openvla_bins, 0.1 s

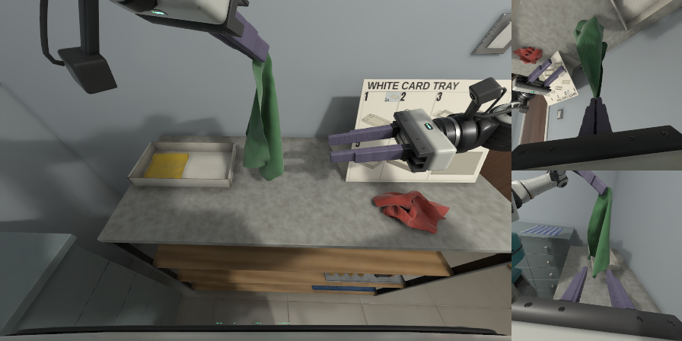R 173 -49 383, -92 8 38, 20 -73 65, 45. L 3 -181 265, 51 -19 84, -81 -43 40, 2. Base. Head 0 49. Camera 1354, 0 -66 -75

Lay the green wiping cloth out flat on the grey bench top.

126 128 129 128 131 132 90 128 127 129 128 124 125 0 128 128 128 128 128
